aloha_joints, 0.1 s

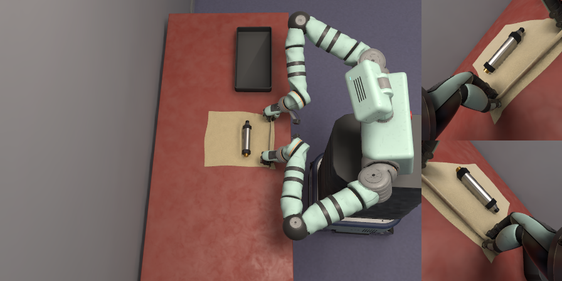R joints 109 58 -97 133 76 -94 138, 473 -98 814, 1 0 -100, 100 -1 1, 0, tips 12 31 105, 18 43 106, 4 41 106. L joints 89 55 -75 132 79 -109 132, 475 90 813, 1 0 -100, -100 2 -1, 0, tips 12 -31 105, 18 -42 105, 3 -42 106. Torso joints 128. Base. Camera 519 719 2528, 11 -38 -92, -99 -9 -8
[1.555, 0.969, -1.306, 2.311, 1.381, -1.906, 2.304, 0.00, 0.012, -0.031, 0.105, 0.018, -0.042, 0.105, 0.003, -0.042, 0.106, 1.898, 1.005, -1.689, 2.326, 1.326, -1.639, 2.416, 0.00, 0.012, 0.031, 0.105, 0.018, 0.043, 0.106, 0.004, 0.041, 0.106, 0.128, 0.000, 0.000, 0.000]

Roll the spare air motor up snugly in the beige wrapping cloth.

[1.585, 0.981, -1.280, 2.286, 1.425, -1.892, 2.266, 0.00, 0.014, -0.047, 0.099, 0.017, -0.032, 0.102, 0.004, -0.036, 0.103, 1.929, 1.028, -1.667, 2.309, 1.376, -1.620, 2.361, 0.00, 0.013, 0.047, 0.100, 0.017, 0.033, 0.102, 0.004, 0.037, 0.103, 0.128, 0.000, 0.000, 0.000]
